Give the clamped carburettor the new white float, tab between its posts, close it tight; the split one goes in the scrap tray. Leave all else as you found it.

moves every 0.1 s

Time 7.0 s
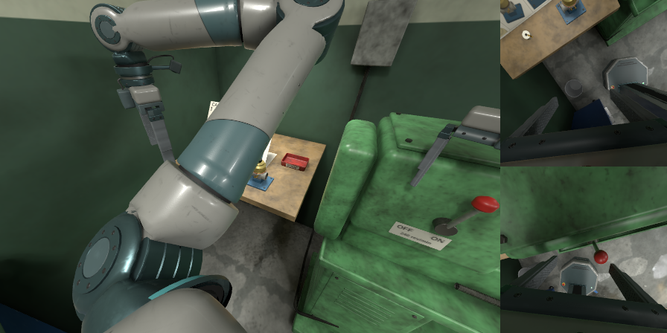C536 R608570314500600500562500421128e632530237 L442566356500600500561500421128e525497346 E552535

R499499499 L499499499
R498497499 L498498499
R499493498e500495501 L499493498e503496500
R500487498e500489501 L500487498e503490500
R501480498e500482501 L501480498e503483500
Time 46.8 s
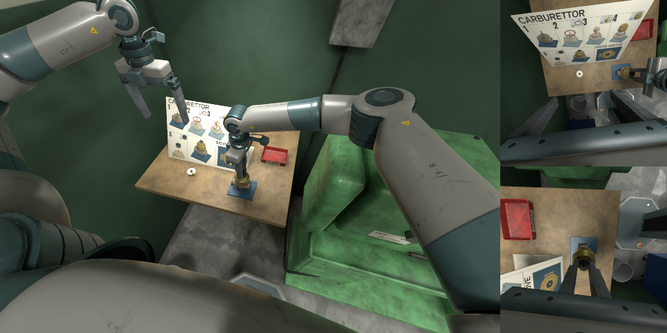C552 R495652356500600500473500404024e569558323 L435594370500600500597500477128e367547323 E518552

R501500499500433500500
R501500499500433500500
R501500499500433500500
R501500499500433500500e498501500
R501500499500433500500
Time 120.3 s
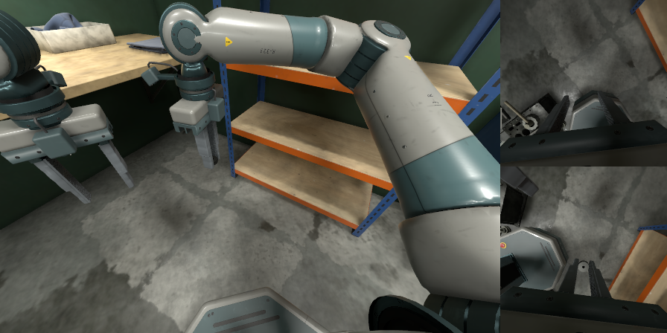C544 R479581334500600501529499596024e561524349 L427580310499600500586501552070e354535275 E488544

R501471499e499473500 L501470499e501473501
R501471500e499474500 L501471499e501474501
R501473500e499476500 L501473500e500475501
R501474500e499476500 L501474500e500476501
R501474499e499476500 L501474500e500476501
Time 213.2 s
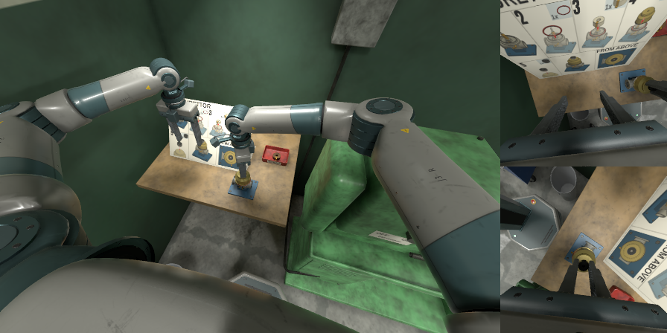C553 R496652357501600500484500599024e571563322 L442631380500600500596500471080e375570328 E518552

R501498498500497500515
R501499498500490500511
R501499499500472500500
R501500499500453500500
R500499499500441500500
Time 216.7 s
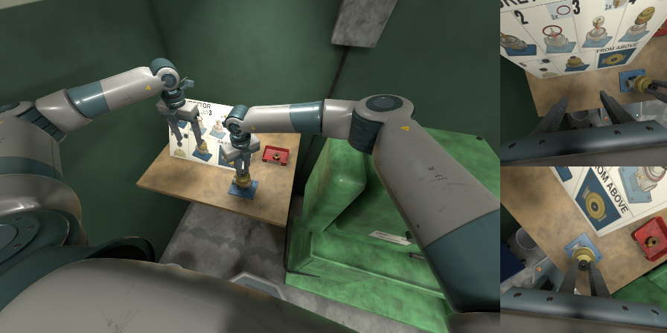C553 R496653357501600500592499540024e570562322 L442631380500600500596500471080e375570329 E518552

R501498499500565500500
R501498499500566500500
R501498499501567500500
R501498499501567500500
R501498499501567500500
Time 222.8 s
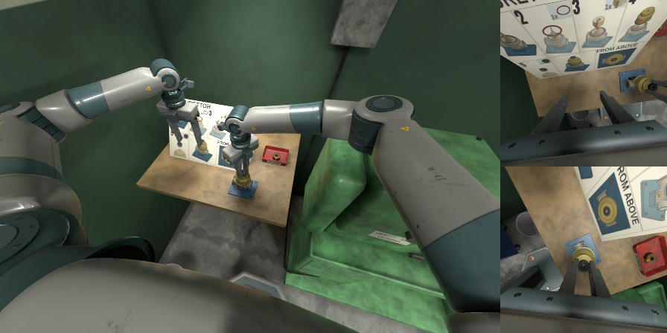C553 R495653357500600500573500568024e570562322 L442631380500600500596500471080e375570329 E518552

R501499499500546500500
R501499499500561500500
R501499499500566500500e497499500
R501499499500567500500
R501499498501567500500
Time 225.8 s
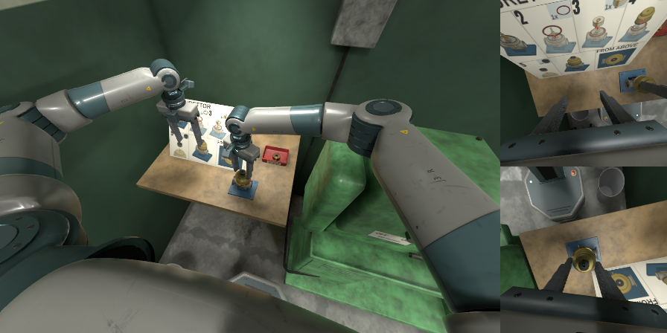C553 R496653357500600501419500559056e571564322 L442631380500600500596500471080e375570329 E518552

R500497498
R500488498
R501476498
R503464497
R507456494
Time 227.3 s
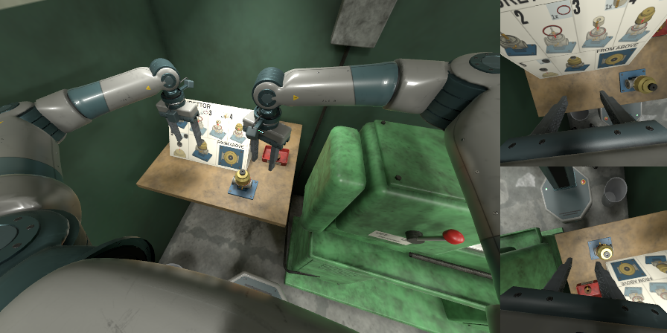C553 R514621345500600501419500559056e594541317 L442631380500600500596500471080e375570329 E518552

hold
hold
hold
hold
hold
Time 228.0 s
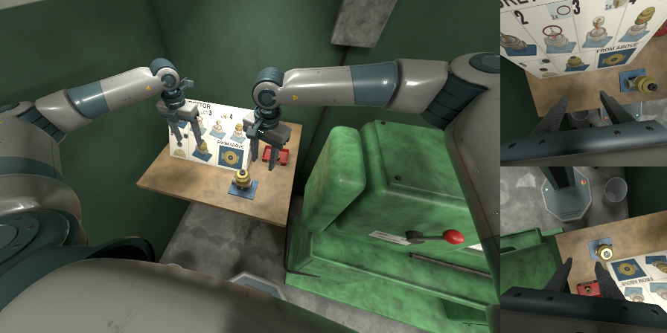C553 R514621345500600500419500559056e594541317 L442631380500600500596500471080e375570329 E518552

done
